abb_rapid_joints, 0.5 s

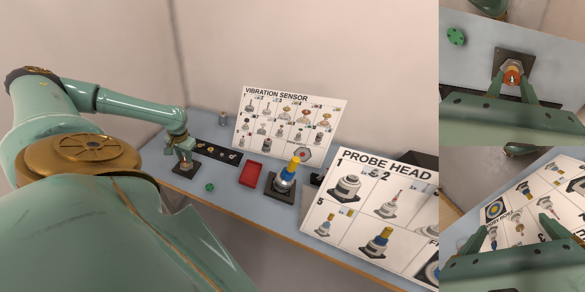R joints 121 33 -119 80 -96 97 -172, 547 -226 250, 0 0 -100, -5 100 0, 110. L joints 63 101 -85 126 100 -76 72, 271 458 70, 0 0 -100, -39 92 0, 35. Torso joints 368. Base. Head 48 45. Camera 110 61 547, 47 53 -71, 74 -67 0
T_ROB_R: MoveAbsJ [121.0,32.7,-118.8,79.9,-95.5,96.5,-172.5], vmax, fine, tool0;
T_ROB_R: g_MoveTo 110.0;
T_ROB_L: MoveAbsJ [63.2,101.1,-85.4,126.1,99.6,-76.2,72.3], vmax, fine, tool0;
T_ROB_L: g_MoveTo 35.3;
Set_torso [368.1];
Set_base [0.0,0.0,0.0];
Set_head [47.9,44.9];

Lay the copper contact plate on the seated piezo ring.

T_ROB_L: MoveAbsJ [63.0,101.0,-85.7,126.0,99.0,-75.6,72.1], vmax, fine, tool0;
T_ROB_L: g_MoveTo 31.6;
Set_base [0.1,0.0,0.0];
